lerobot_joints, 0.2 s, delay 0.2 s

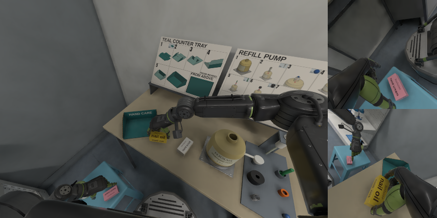R joints 92 19 -105 103 93 -38 -7, 385 78 865, 0 0 -100, 3 100 0, 55, tips 15 -1 125, 15 93 125, 7 44 68, -9 40 60, -21 39 55. L joints -36 14 30 95 70 -67 -92, 165 363 564, 0 0 -100, -67 75 0, 71, tips 15 12 123, 15 -106 124, 6 -43 74, -10 -40 66, -22 -39 60. Torso joints 371. Base. Head 8 45. Camera 101 12 1342, 70 10 -71, 14 -99 0
{"right_j1.pos": 92.3, "right_j2.pos": 19.5, "right_j3.pos": -105.5, "right_j4.pos": 103.4, "right_j5.pos": 93.0, "right_j6.pos": -38.2, "right_j7.pos": -6.9, "right_grip.pos": 57, "right_thumb_x.pos": 14.8, "right_thumb_y.pos": -1.2, "right_thumb_z.pos": 124.9, "right_index_x.pos": 15.3, "right_index_y.pos": 93.2, "right_index_z.pos": 125.4, "right_middle_x.pos": 6.6, "right_middle_y.pos": 43.8, "right_middle_z.pos": 67.7, "right_ring_x.pos": -9.4, "right_ring_y.pos": 40.5, "right_ring_z.pos": 60.0, "right_little_x.pos": -20.9, "right_little_y.pos": 39.4, "right_little_z.pos": 54.7, "left_j1.pos": -36.1, "left_j2.pos": 14.4, "left_j3.pos": 30.4, "left_j4.pos": 95.5, "left_j5.pos": 69.6, "left_j6.pos": -67.2, "left_j7.pos": -92.5, "left_grip.pos": 74, "left_thumb_x.pos": 15.2, "left_thumb_y.pos": 11.9, "left_thumb_z.pos": 122.8, "left_index_x.pos": 15.1, "left_index_y.pos": -105.7, "left_index_z.pos": 123.7, "left_middle_x.pos": 6.2, "left_middle_y.pos": -43.0, "left_middle_z.pos": 74.0, "left_ring_x.pos": -10.0, "left_ring_y.pos": -40.2, "left_ring_z.pos": 66.5, "left_little_x.pos": -21.7, "left_little_y.pos": -39.0, "left_little_z.pos": 59.8, "t1.pos": 370.7, "forward.pos": 0.0, "left.pos": 0.0, "turn_left.pos": 0.0, "pan.pos": 7.9, "tilt.pos": 45.0}

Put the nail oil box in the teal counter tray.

{"right_j1.pos": 100.3, "right_j2.pos": 17.9, "right_j3.pos": -106.8, "right_j4.pos": 107.6, "right_j5.pos": 79.6, "right_j6.pos": -39.4, "right_j7.pos": 25.8, "right_grip.pos": 41, "right_thumb_x.pos": 15.4, "right_thumb_y.pos": 16.6, "right_thumb_z.pos": 125.8, "right_index_x.pos": 16.5, "right_index_y.pos": 74.1, "right_index_z.pos": 125.5, "right_middle_x.pos": 6.6, "right_middle_y.pos": 43.8, "right_middle_z.pos": 63.2, "right_ring_x.pos": -10.0, "right_ring_y.pos": 40.9, "right_ring_z.pos": 57.3, "right_little_x.pos": -20.8, "right_little_y.pos": 39.9, "right_little_z.pos": 52.4, "left_j1.pos": -36.1, "left_j2.pos": 14.4, "left_j3.pos": 30.5, "left_j4.pos": 95.7, "left_j5.pos": 69.6, "left_j6.pos": -67.3, "left_j7.pos": -92.4, "left_grip.pos": 74, "left_thumb_x.pos": 15.1, "left_thumb_y.pos": 12.0, "left_thumb_z.pos": 122.7, "left_index_x.pos": 14.9, "left_index_y.pos": -105.1, "left_index_z.pos": 123.5, "left_middle_x.pos": 6.2, "left_middle_y.pos": -43.2, "left_middle_z.pos": 73.3, "left_ring_x.pos": -10.1, "left_ring_y.pos": -40.8, "left_ring_z.pos": 66.8, "left_little_x.pos": -21.4, "left_little_y.pos": -39.0, "left_little_z.pos": 59.4, "t1.pos": 369.8, "forward.pos": 0.0, "left.pos": 0.0, "turn_left.pos": 0.0, "pan.pos": 7.8, "tilt.pos": 45.0}
